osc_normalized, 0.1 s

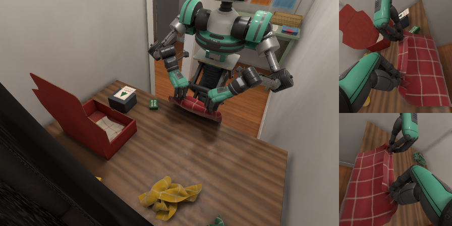R 524 5 158, 3 5 -100, 41 91 6, 0, tips 14 36 125, 21 49 125, 4 52 126, -12 47 121, -28 49 109. L 523 162 160, 3 -5 -100, -41 91 -6, 0, tips 14 -36 125, 21 -49 125, 4 -48 125, -13 -47 121, -28 -49 109. Base. Camera 1134 277 694, -62 -34 -70, -51 86 4

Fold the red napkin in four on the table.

[0.000, 0.000, 0.000, 0.000, 0.000, 0.000, 1.00, 0.000, 0.000, 0.000, 0.000, 0.000, 0.000, 0.000, 0.000, 0.000, 0.000, 0.000, 0.000, 0.000, 0.000, 0.000, 0.000, 0.000, 0.000, 0.000, 0.000, 0.000, 0.99, 0.000, 0.000, 0.000, 0.000, 0.000, 0.000, 0.000, 0.000, 0.000, 0.000, 0.000, 0.000, 0.000, 0.000, 0.000, 0.107, 0.003, 0.000]
